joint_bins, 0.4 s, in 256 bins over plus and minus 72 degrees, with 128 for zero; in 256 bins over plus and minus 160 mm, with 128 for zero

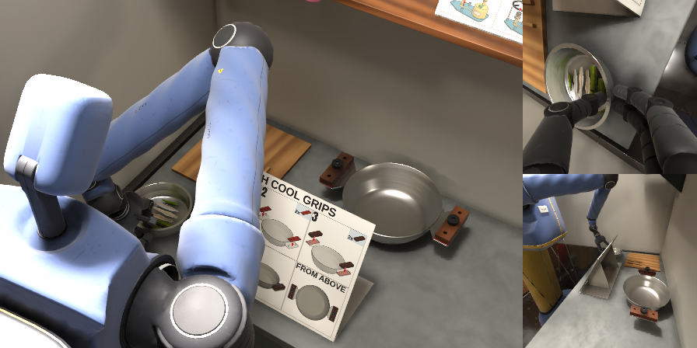R joints 101 -18 -122 116 -71 -25 41, 517 223 39, 44 2 -90, -90 -3 -44, 9, tips 0 -17 176, 15 15 178, -15 14 178. Torso joints 713. Base. Camera -450 -597 1549, 61 31 -73, 44 -90 -1

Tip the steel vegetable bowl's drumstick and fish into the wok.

128 128 128 128 128 128 128 0 128 129 128 128 124 128 128 125 128 128 128 128 128
